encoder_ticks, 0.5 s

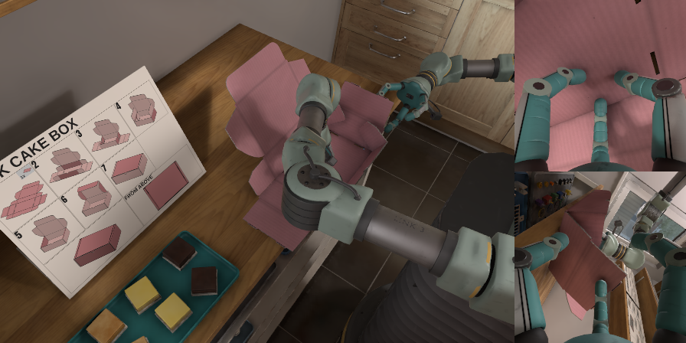R joints 33 65 -49 98 -40 68 63, 433 -212 938, 10 99 -8, 3 7 100, 84, tips 0 -51 147, 43 25 147, -43 26 147. L joints 88 13 -94 80 -122 101 127, 541 25 878, 0 -1 -100, -2 100 -1, 41, tips 0 28 146, 26 -14 147, -25 -14 147. Torso joints 328. Base. Camera 246 633 1686, 37 -50 -78, -80 -61 1
2422,2791,1488,3158,1593,2819,2770,84,0,-51,147,43,25,147,-43,26,147,3054,2201,973,2964,658,3201,3493,41,0,28,146,26,-14,147,-25,-14,147,328,0,0,2048

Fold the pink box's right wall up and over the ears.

2548,2704,1446,3065,1505,2886,2825,85,0,-50,147,43,25,147,-44,27,148,3045,2198,968,2959,655,3197,3494,43,0,28,147,25,-20,148,-24,-15,148,328,0,0,2048
